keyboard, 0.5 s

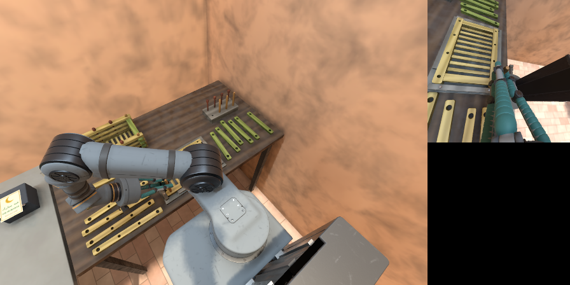R -190 752 348, 70 57 43, 69 -71 -17, 17. Base. Camera 861, 0 80 59, 100 0 0

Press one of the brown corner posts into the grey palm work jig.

> a2 f11 w1 x15
